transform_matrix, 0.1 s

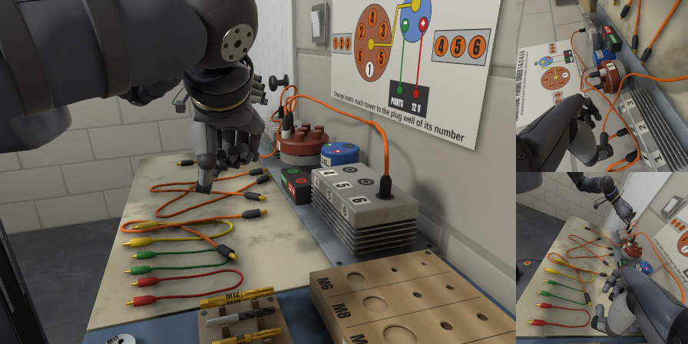R 390 -309 144, -16 6 -98, 34 94 0, 12, tips 17 28 107, 17 66 108, 6 43 74, -10 40 66, -22 39 60. L 564 164 155, 81 34 -48, -38 92 1, 13, tips 18 -27 106, 17 -67 107, 7 -44 74, -10 -40 66, -21 -40 59. Base. Camera 372 -721 321, 18 91 -37, 98 -21 -6
right matrix: -0.927 0.339 -0.163 0.390 0.334 0.941 0.059 -0.309 0.173 0.001 -0.985 0.144; gripper: 0.012; thumb: 0.017 0.028 0.107; index: 0.017 0.066 0.108; middle: 0.006 0.043 0.074; ring: -0.010 0.040 0.066; little: -0.022 0.039 0.060
left matrix: -0.451 -0.383 0.806 0.564 -0.179 0.924 0.339 0.164 -0.875 0.008 -0.485 0.155; gripper: 0.013; thumb: 0.018 -0.027 0.106; index: 0.017 -0.067 0.107; middle: 0.007 -0.044 0.074; ring: -0.010 -0.040 0.066; little: -0.021 -0.040 0.059
base: 0.000 0.000 0.000

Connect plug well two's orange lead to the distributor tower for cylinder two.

right matrix: -0.927 0.339 -0.162 0.390 0.334 0.941 0.059 -0.308 0.173 0.000 -0.985 0.144
left matrix: -0.621 -0.303 0.723 0.533 -0.193 0.953 0.233 0.169 -0.759 0.006 -0.651 0.154; middle: 0.007 -0.043 0.074
